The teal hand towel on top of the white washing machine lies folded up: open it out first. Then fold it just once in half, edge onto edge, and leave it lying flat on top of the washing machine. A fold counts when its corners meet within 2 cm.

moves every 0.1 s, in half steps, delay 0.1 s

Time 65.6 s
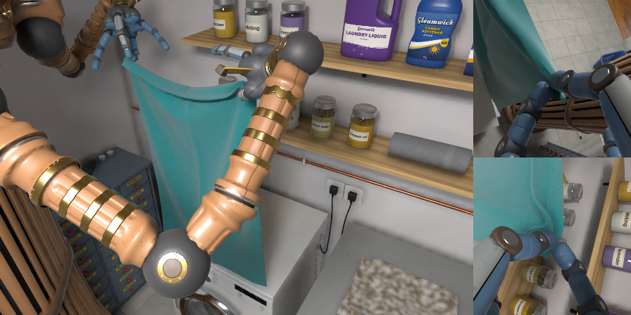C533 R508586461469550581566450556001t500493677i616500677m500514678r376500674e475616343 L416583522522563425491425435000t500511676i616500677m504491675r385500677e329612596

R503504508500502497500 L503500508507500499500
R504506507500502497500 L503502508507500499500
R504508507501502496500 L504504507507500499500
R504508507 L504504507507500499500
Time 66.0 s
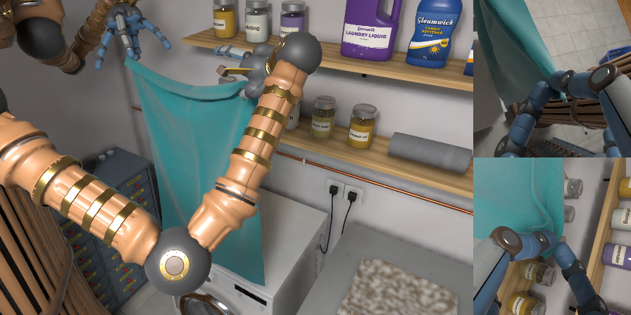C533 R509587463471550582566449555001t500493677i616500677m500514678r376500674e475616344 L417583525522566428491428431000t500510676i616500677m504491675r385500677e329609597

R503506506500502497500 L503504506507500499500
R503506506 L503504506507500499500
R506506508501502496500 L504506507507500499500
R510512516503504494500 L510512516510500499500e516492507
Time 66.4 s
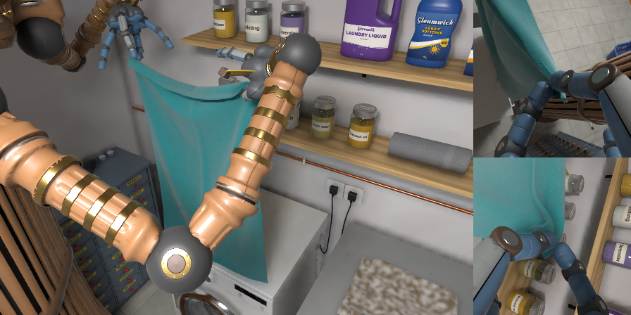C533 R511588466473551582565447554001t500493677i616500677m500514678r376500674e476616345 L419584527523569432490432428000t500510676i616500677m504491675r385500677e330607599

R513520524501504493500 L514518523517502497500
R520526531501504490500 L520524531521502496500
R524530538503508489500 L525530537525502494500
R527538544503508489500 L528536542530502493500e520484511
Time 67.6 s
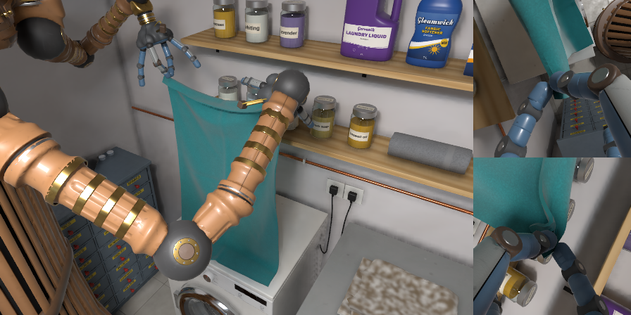C533 R530615494499550586556429542001t500494677i616500677m499514678r376500674e474627360 L438611556530594482480488403000t500510676i616500677m503491676r385500677e338604602

R527552544503510483500 L527550541537502492500e514534489
R527550544503512483500 L525550540535502493500e523554480
R527550544504510484500 L528552540535500493500e513540484
R528552542503510486500 L528552540537500492500
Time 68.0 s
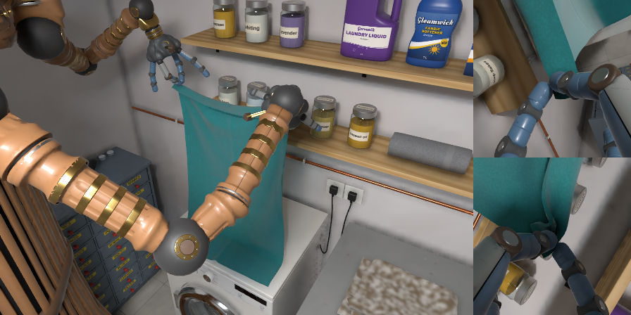C533 R537626505510548587550422537001t500494677i616500677m499514678r376500674e471631366 L445623566534594506478514404000t500510675i616500677m503491676r385500677e341611600

R525552542503510486500 L527552538537502492500
R525550542504510484500 L527550538537502492500e499540476
R528550542504510484500m501470479 L528550540535502493500t500485490e503554469
R528552542504512484500 L528552540535502493500e497558463
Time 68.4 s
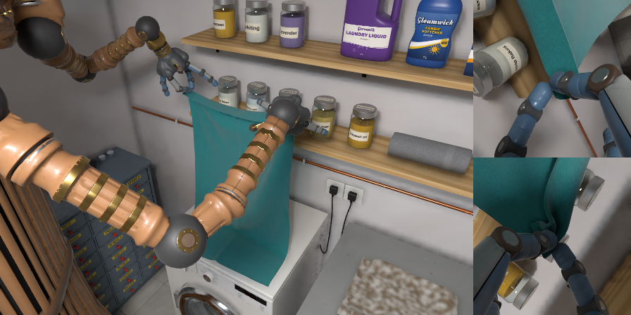C533 R543636514519545587544417533001t500494677i616500677m499514678r376500674e469635373 L451633576539588527478537410000t500509675i616500677m503490676r385500677e340617596

R527550541503512486500 L527552538535502493500e490552465
R521540533501508487500 L521542530530502493500e489544466
R516528521501506490500 L514528520520502494500e492542466
R507514507 L504514507511502497500e497528477
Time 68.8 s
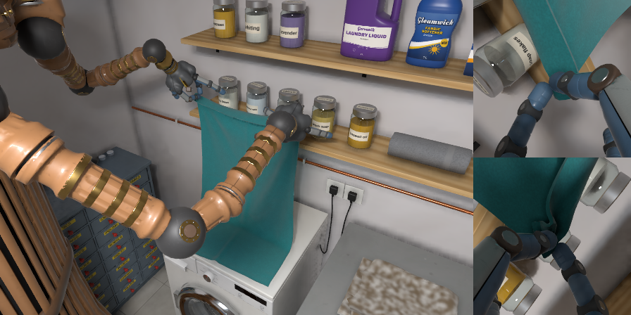C533 R551647525530541586537412530001t500494676i616500677m499514678r376500674e468637381 L459644586543577547478560423000t500509675i616500677m503490676r385500677e338628588

L499504499
R499500496501502499500 L497500494501500499500
R499500496
hold
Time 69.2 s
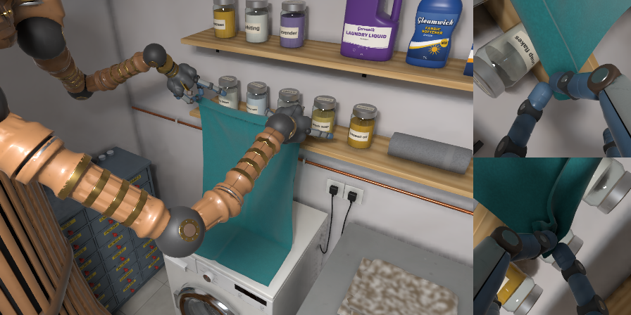C533 R551649526531540586536411528001t500494676i616500677m499514678r376500674e467638383 L459645587544575549478562425000t500509675i616500677m503490676r385500677e337632585

hold
hold
hold
hold
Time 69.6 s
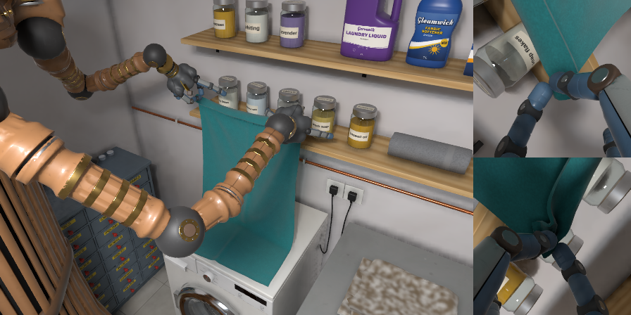C533 R551649526532540586536411528001t500494676i616500677m499514678r376500674e467638383 L459645587544575549479562425000t500509675i616500677m503490676r385500677e337632585

hold
hold
hold
hold
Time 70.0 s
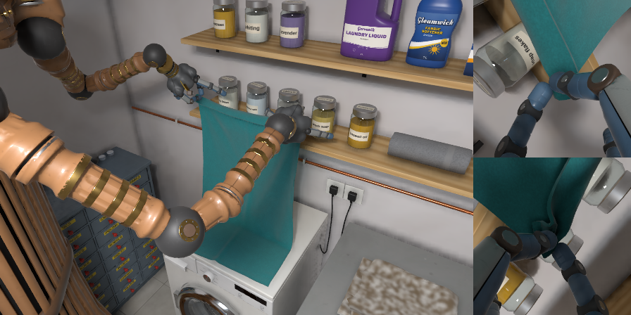C533 R551648526532540586536411528001t500494676i616500677m499514678r376500674e467638382 L459645587544575549479562425000t500509675i616500677m503490676r385500677e337632585

hold
hold
hold
hold
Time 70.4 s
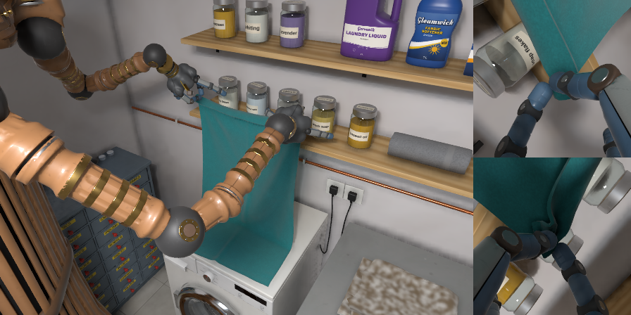C533 R551648526532540586536411528001t500494676i616500677m499514678r376500674e467638382 L459645587544575549479562425000t500509675i616500677m503490676r385500677e337632585

hold
hold
hold
hold
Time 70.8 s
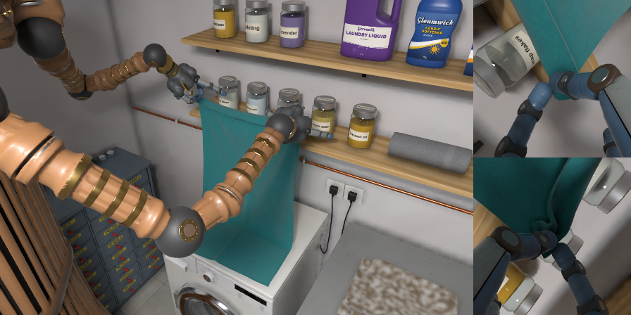C533 R551648526532540586536411528001t500494676i616500677m499514678r376500674e467638382 L459645587544575549479562425000t500509675i616500677m503490676r385500677e337632585

hold
hold
hold
hold
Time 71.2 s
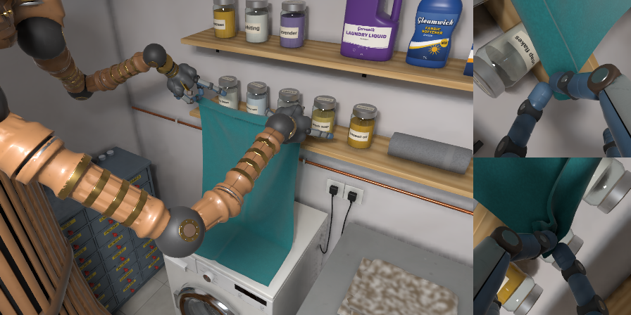C533 R551648526532540586536411528001t500494676i616500677m499514678r376500674e467638382 L459645587544575549479562425000t500509675i616500677m503490676r385500677e337632585

hold
hold
hold
hold
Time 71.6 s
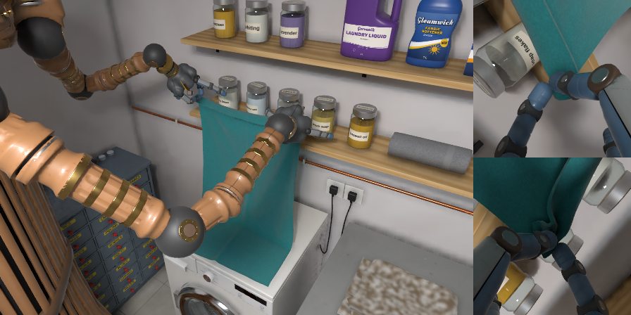C533 R551648526532540586536411528001t500494676i616500677m499514678r376500674e467638382 L459645587544575549479562425000t500509675i616500677m503490676r385500677e337632585

hold
hold
hold
hold
R497500497 L497500497
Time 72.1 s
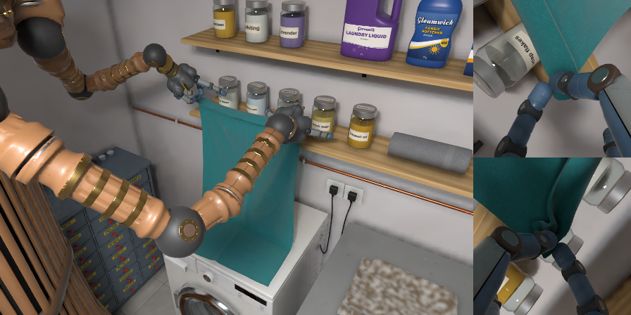C533 R551648526532540586536411528001t500494676i616500677m499514678r376500674e467638382 L459645587544575549479562425000t500509675i616500677m503490676r385500677e337632585

R497506497e504502499 L497506497e504506501
R497518497e504514499 L497518497e504518501
R499530496e503528500 L497530497e504530501
R497540497e501538501 L497538497e504538501
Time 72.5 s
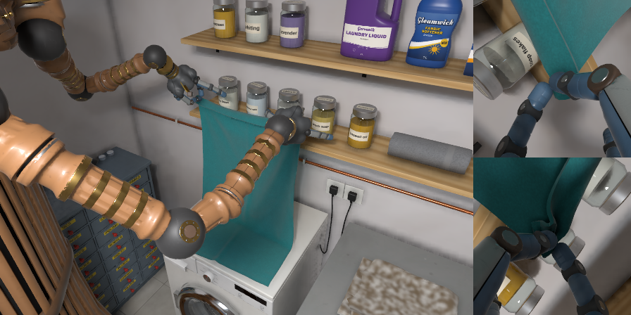C533 R551650526532540586536411528001t500494676i616500677m499514678r376500674e468639382 L459647587544575549479562425000t500509675i616500677m503490676r385500677e337634585

R497548497e500542503 L497548497e501542499
R497550497e499542501 L497550497e500544497
R499546496e499540501 L497546497e501542499
R497538494e501538501 L499538496e504538501
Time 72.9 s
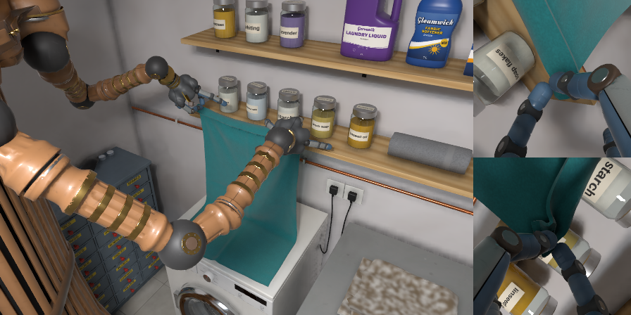C533 R551661526532540586536411528001t500494676i616500677m499514678r376500674e467649382 L459657587544575550479562425000t500509675i616500677m503490676r385500677e336643584

R499536496e501536501 L499538496e504538501
R499536496e503536503 L496536496e503536503
R497538497e501536501 L497538497e503538503
R497540497e501536501 L497540497e504538501
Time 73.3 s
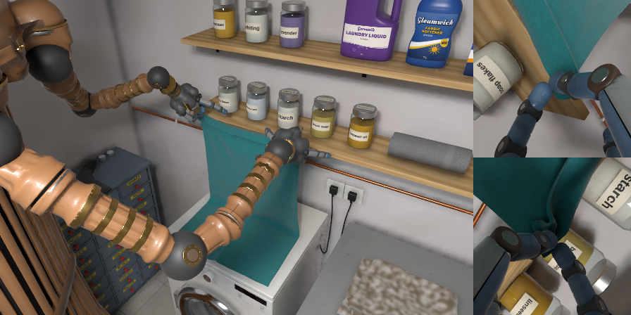C533 R551669526532540586536411528001t500494676i616500677m499514678r376500674e467658382 L459665587544575549479562425000t500509675i616500677m503490676r385500677e336652584

R497538497e503536500 L497538497e504538501
R499536496e503536500 L497536497e506538503
R499538496e501538501 L499540496e504540501
R497538497e501538501 L497538497e504538501
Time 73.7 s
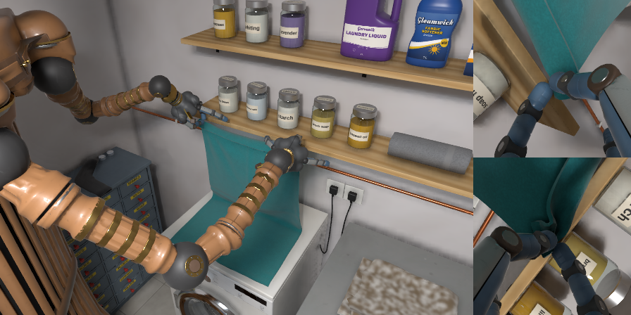C533 R551678526532540586536411528001t500494676i616500677m499514678r376500674e467666382 L459675587544575549479562425000t500509675i616500677m503490676r385500677e336661584

R497540497e501538501 L497538497e503538503
R497538497e501538501 L497538497e503538503
R497538497e501538501 L497538497e506538503
R499532496e504536501 L497532497e507536504
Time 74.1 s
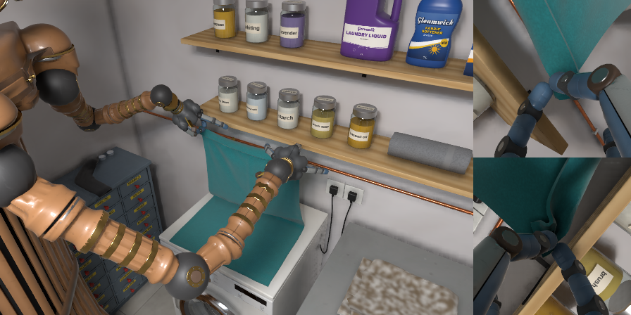C533 R551686526532540586536411528001t500494676i616500677m499514678r376500674e467675382 L459683587544575549479562425000t500509675i616500677m503490676r385500677e336670584

R499522496e506528500 L497522497e510528507
hold
hold
R497500497
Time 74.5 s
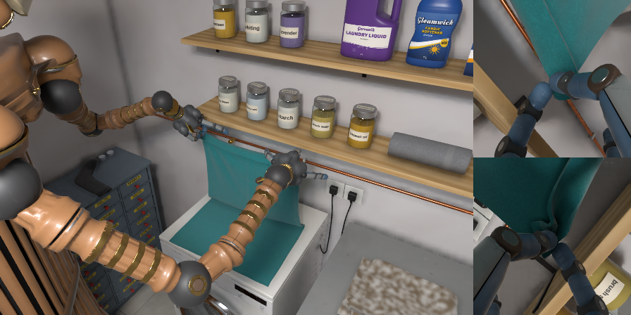C533 R551692526532540586536411528001t500494676i616500677m499514678r376500674e468681382 L459689587544575550479562425000t500509675i616500677m503490676r385500677e337676585

hold
L499502496
hold
hold
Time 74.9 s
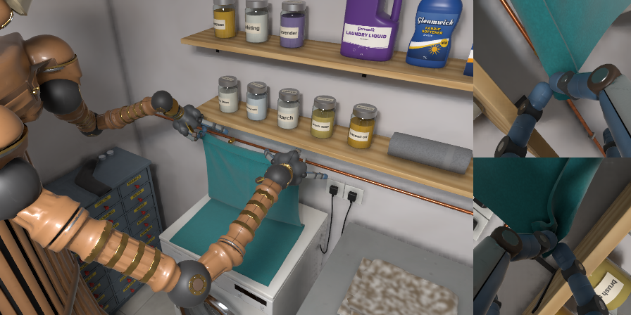C533 R551692526532540586536411528001t500494676i616500677m499514678r376500674e468681382 L459689587544575549479562425000t500509675i616500677m503490676r385500677e337676585

hold
hold
R497500497501502496500 L497500497508500497500
R499500499503504492500 L499502499518500496500
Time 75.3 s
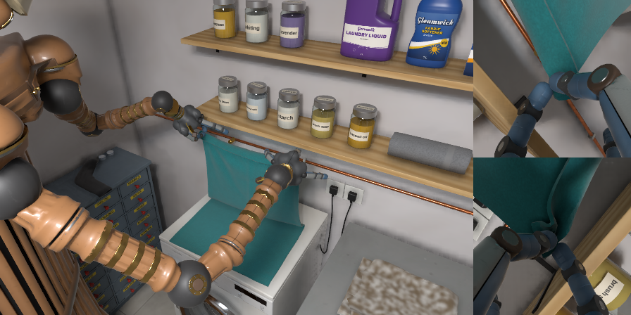C533 R551692526532540586536411528001t500494676i616500677m499514678r376500674e468681382 L459689587544575549479562425000t500509675i616500677m503490676r385500677e337676585

R499502499503506489500 L499502499527502496500e494512489
R500502500503508486500 L500504497531502494500e493526476
R500502500503508486500 L500504497533502493500
R500502500503508486500 L500504497533502493500e487516482
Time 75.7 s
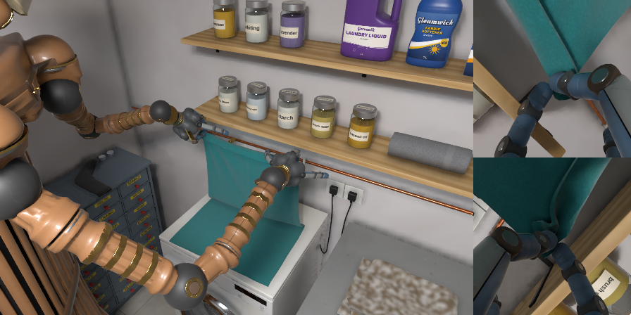C533 R552692526538536585530408526001t500494676i616500677m499514678r376500674e465685383 L459689588547563562480576438000t500509675i616500677m503490676r385500677e335678582

R500502500503510486500 L500504500533502493500e486526472
R497502500503510486500 L501504499533502493500
R497500500503508486500 L500504497534502494500
R500504503503508486500 L500508500533502493500
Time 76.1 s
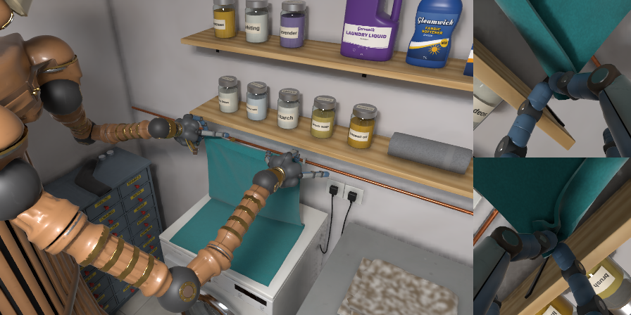C533 R552692527547530583521405523000t500494676i616500677m499514678r376500674e459690385 L460689589551543574483590459000t500509675i616500677m503490676r385500677e332681579

R506518508507508484500 L506522508531502492500
R511534514511506483500 L510542516530502490500e497494503
R518550530516504484500 L520560528525502489500e504498501
R527560541518502487500 L528568542521500487500e513506499
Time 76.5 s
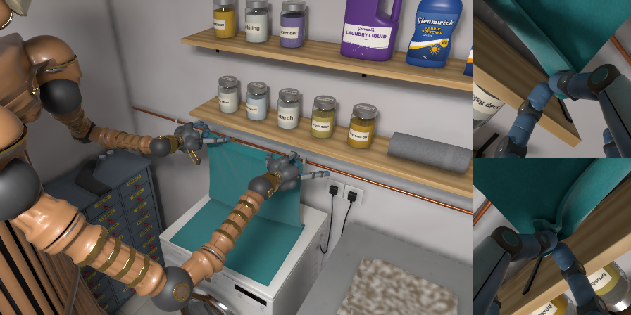C533 R554696529554521582511402517000t500494676i616500677m499514678r376500674e455693388 L462693591554521581489598482000t500509675i616500677m503490676r385500677e331680579

R535550552518500487500 L534556554517500489500e523508500
R541532558516500490500 L540536559514502492500e527506504
R537520551513502493500 L534522554511500492500e527504507
R527512538510502493500 L524514541507500493500
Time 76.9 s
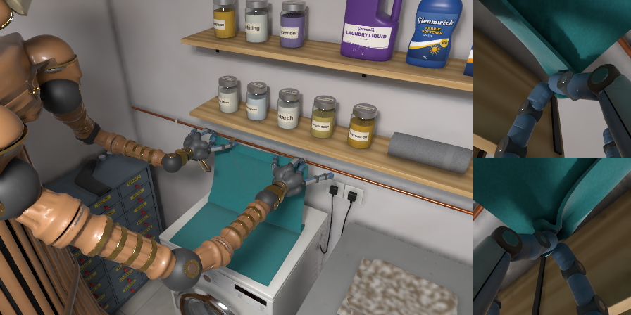C533 R561705540555507583503400506000t500494676i616500677m499514678r376500674e461686400 L469704601555506583496600495000t500509675i616500677m503490676r385500677e335682579

R514504520 L513506524
R504498504 L503500506501500499500
L497498497
hold
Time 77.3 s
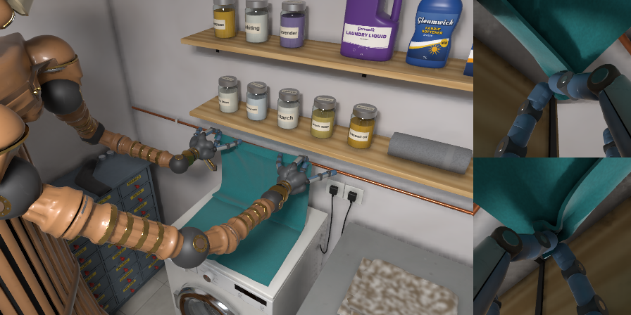C533 R566708547556500583500400500000t500494676i616500677m499514678r376500674e464680410 L474706609555499583500600500000t500508675i616500677m503490676r385500677e338683580

hold
hold
hold
L499500499
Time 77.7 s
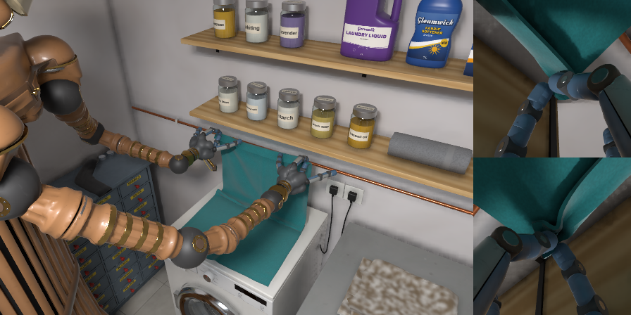C533 R566708547556500583500400500000t500494676i616500677m499514678r376500674e464680410 L474706609555500583500600500000t500508675i616500677m503490676r385500677e338682580

R497498497
L499500499
hold
hold
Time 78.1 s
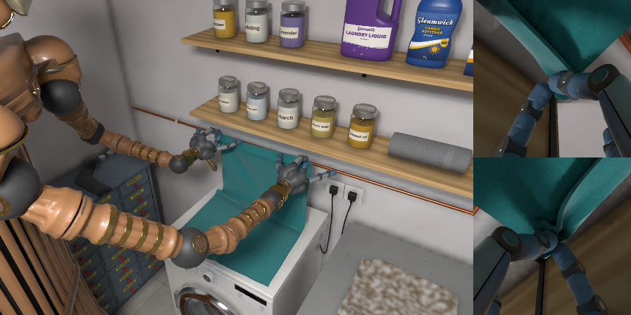C533 R566707548556500583500400500000t500494676i616500677m499514678r376500674e464680410 L474706609555500583500600500000t500508675i616500677m503490676r385500677e338682580

hold
hold
hold
hold
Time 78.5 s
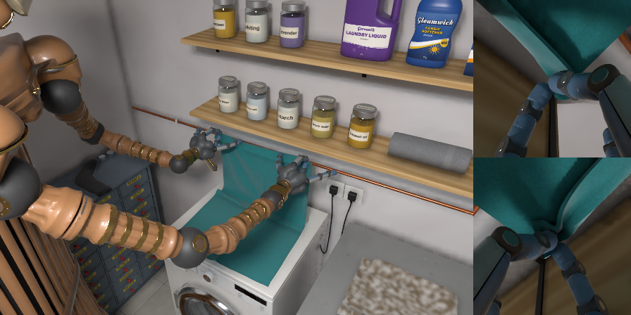C533 R566707548556500583500400500000t500494676i616500677m499514678r376500674e464680410 L474706610555500583500600500000t500508675i616500677m503490676r385500677e338682580

L497498497
hold
Re504508499 Le500506506
Re503520494 Le499514507
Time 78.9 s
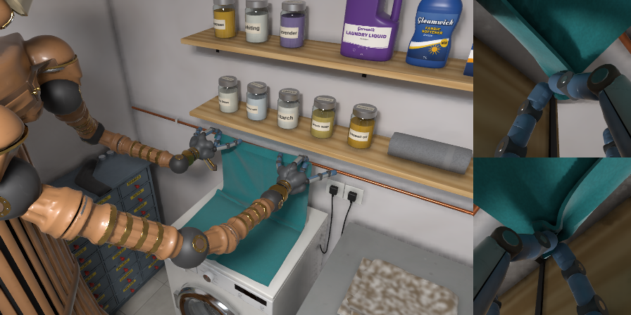C533 R566707548556500583500400500000t500494676i616500677m499514678r376500674e464680410 L474706609555500583500600500000t500508675i616500677m503490676r385500677e338682580

R500498497e503528494 Le499518507
Re503530494 L497496497e497520508
Re501534493 Le497524508
Re501538493 Le499526507
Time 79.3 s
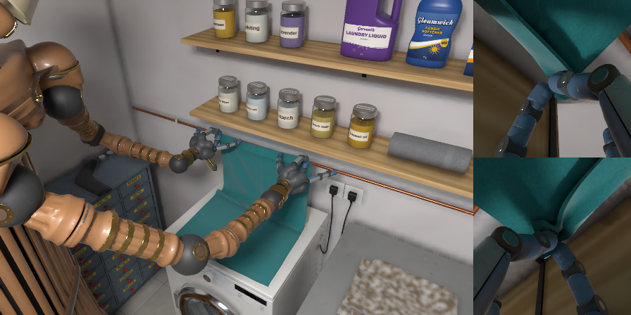C533 R567707548556500583500400500000t500494676i616500677m499514678r376500674e464686408 L474706610555500583500600500000t500508675i616500677m503490676r385500677e338686581

R497498497e501538493 Le500528508
Re501540496 L499498499e500530508
Re501540496 Le500530508
Re500540497 Le501530510
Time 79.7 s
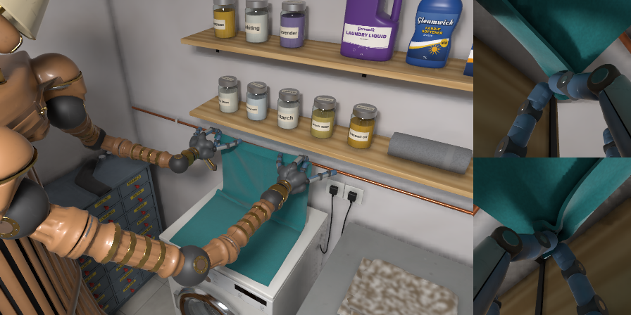C533 R566707548556500583500400500000t500494676i616500677m499514678r376500674e464696406 L474706610555500583500600500000t500508675i616500677m503490676r385500677e337693583

Re501538499 Le501530510
Re504536499 Le501530510
Re503532500 Le503526508
Re501528501 L497500497e501522507
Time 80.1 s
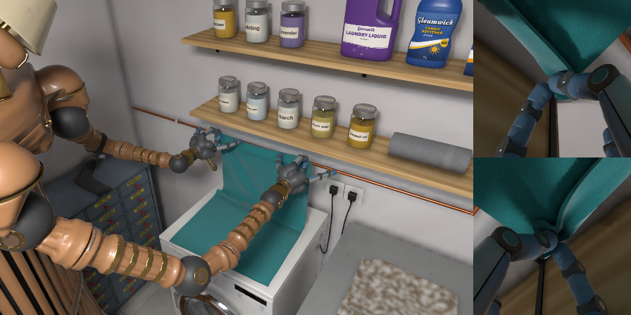C533 R566707548556500583500400500000t500494676i616500677m499514678r376500674e464705406 L474706610555500583500600500000t500508675i616500677m503490676r385500677e337699585

R497500497e501522501 Le503518506
Re501518501 Le503516506
R499502496 L499502499
hold
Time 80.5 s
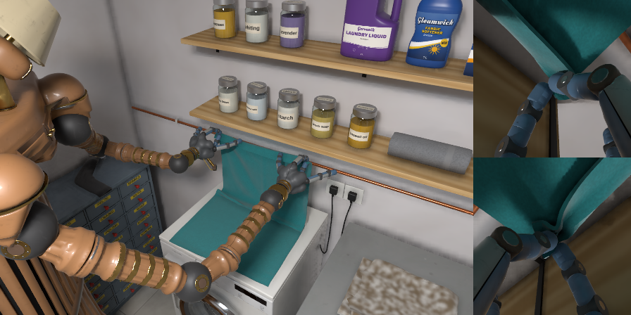C533 R566707548556500583500400500000t500494676i616500677m499514678r376500674e464711406 L474706610555500583500600500000t500508675i616500677m503490676r385500677e337704586

hold
hold
hold
hold
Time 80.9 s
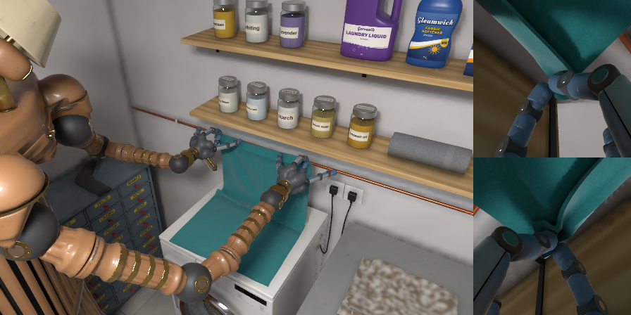C533 R566707547556500583500400500000t500494676i616500677m499514678r376500674e464711405 L474706610555500583500600500000t500508675i616500677m503490676r385500677e337704586

hold
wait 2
R510498516 L510498513e503520489
R523498537 L523498534e507530482
R534498554 L534498554e516526484
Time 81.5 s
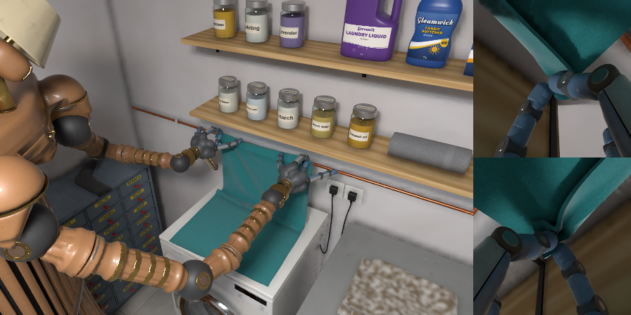C533 R567707549556500583500400500000t500494676i616500677m499514678r376500674e465710407 L475706611555500583500600500000t500508675i616500677m503490676r385500677e338706585

R541498561 L541498561500502500500e523526483
R537496554 L537498554e523516492
R528496545 L530496544
R525496540 L525496540
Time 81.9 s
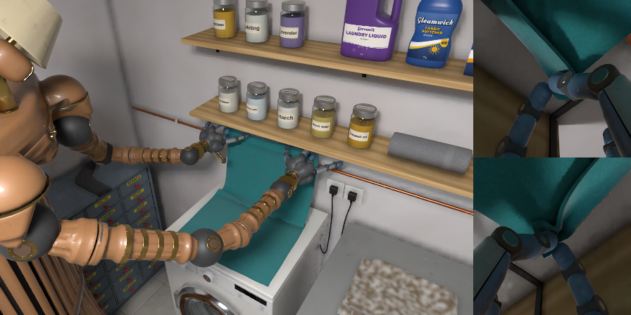C533 R577707563555500583499400500000t500494676i616500677m499514678r376500674e473694422 L485706625555500583500600500000t500508675i616500677m503490676r385500677e342711582

R520496528 L518498530
R513498518 L513498518
R507506513500500503500 L508498514
R506494508 L507498510
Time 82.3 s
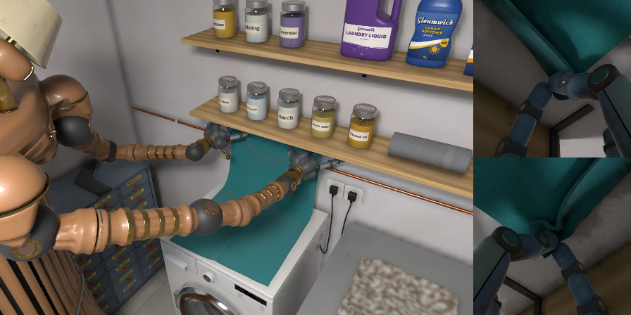C533 R581707570555500583500400500000t500494676i616500677m499514678r376500674e472679438 L489706631555500583500600500000t500508675i616500677m503490676r385500677e346710584

R503486503499502499500 L503498506
R499492496
R496498493500502500500
Re497500506
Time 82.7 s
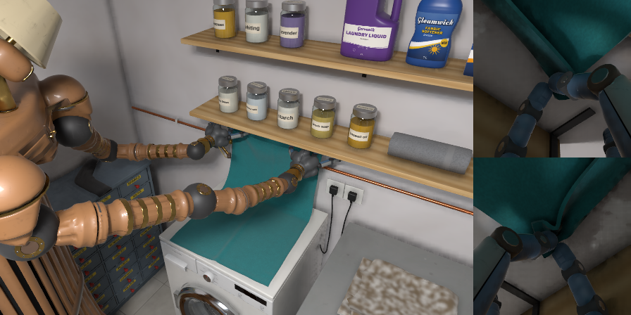C533 R582706572555500583500400500000t500494676i616500677m499514678r376500674e468673449 L490706633556500583500600500000t500508675i616500677m503490676r385500677e347709584

L499500496
hold
hold
R496498493
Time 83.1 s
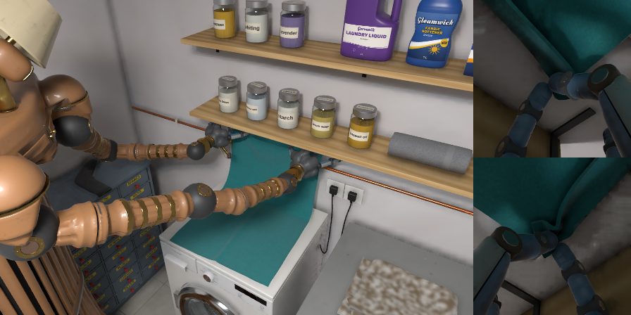C533 R582706572556500583500400500000t500494676i616500677m499514678r376500674e467673449 L490706633556500583500600500000t500508675i616500677m503490676r385500677e347709584

hold
hold
L497498494
hold
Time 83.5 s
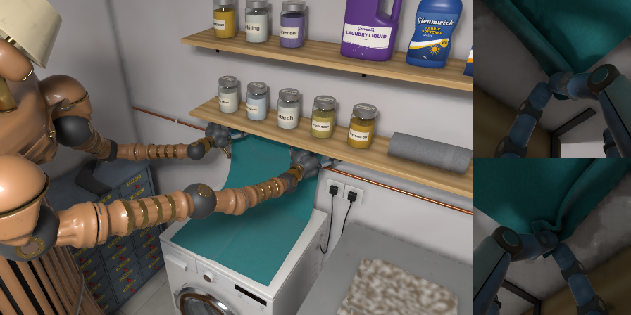C533 R582706572556500583500400500000t500494676i616500677m499514678r376500674e467673449 L490705633556500583500600500000t500508675i616500677m503490676r385500677e347709584

hold
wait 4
R494502489 L493500490499500501500
R487502482499500501500 L489502483497500503500
R484502476497500503500 L489502480497500503500
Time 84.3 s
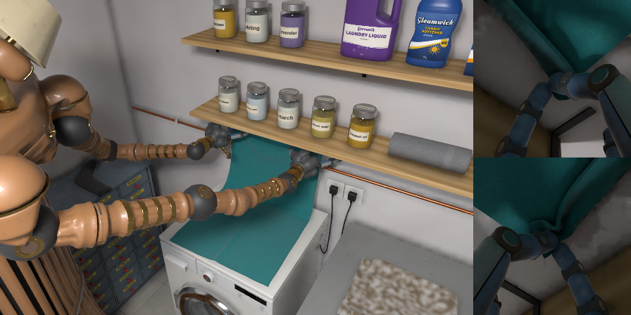C533 R582707571556500583500400500000t500494676i616500677m499514678r376500674e469674446 L489706632556501583500600499000t500508675i616500677m503490676r385500677e347709584

R484498473497498503500 L489500480
R483500480496498501500 L486504483497500503500
R482502482 L486506483497500503500
R476506470496500504500 L480506469494500503500
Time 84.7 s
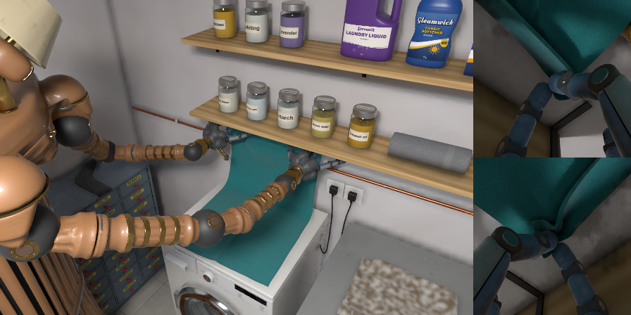C533 R580707567556504583502400503000t500494676i616500677m499514678r376500674e474684430 L487706628556504583498600497000t500508675i616500677m503490676r385500677e344710583

R470510450492500506500 L470508453490500504500e487504493
R465506439492498506500e490564425 L466508443490498507500e484504493
R456508431489498508500e483564424 L459510433489498508500e483508489
R449514424486498508500e480560418 L452518424484500510500e479512482
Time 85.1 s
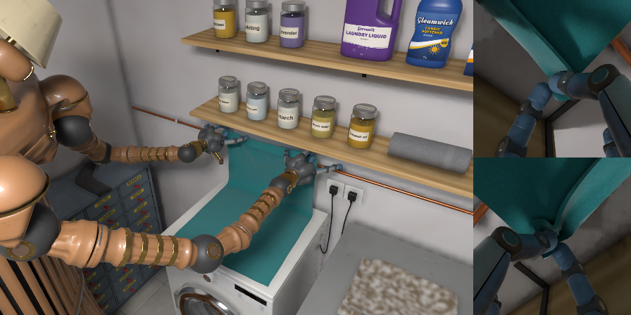C533 R574709558556511582506401509000t500494676i616500677m499514678r376500674e472698416 L482708619556511582494599491000t500509675i616500677m503490676r385500677e341711581

R448522419482500510500e482548419 L448524422480498511500e480514480
R449532421479498513500e486536429 L449532421477498514500e487516479
R455544426476498516500e492524441 L452544424475498517500e490518479
R459556433473498518500 L455554429473498518500e494520477
